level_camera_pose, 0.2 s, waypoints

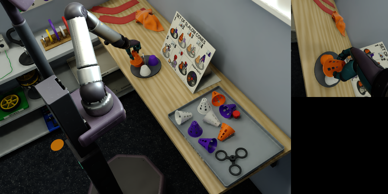R -272 1304 1446, 13 99 -5, 34 0 94, 42, tips 15 17 124, 24 75 125, 6 73 125, -10 41 61, -21 39 56. Base. Camera 1434, -12 76 64, 99 16 0
R432826611513599495534500594042t500500500i500500500m500500500r500500500l500500500 B500500500

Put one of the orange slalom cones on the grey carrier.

R433827619513599496533500594027t500504499i500497499m500498500r500500501l501499501
